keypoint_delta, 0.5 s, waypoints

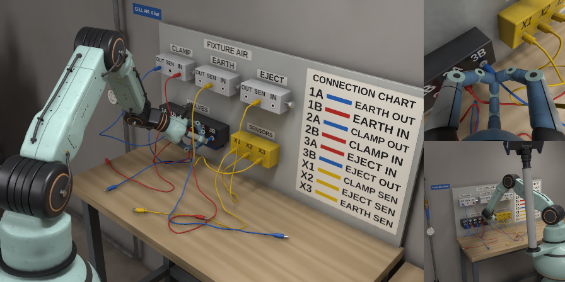R -22 747 1442, 82 53 22, -12 54 -83, 1, tips 0 -7 131, 10 4 133, -7 4 133. Base. Camera 880, 0 46 89, 100 0 0

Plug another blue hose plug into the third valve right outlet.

R512500513500502497501497505t500504497i491497493m511494492 B501500500
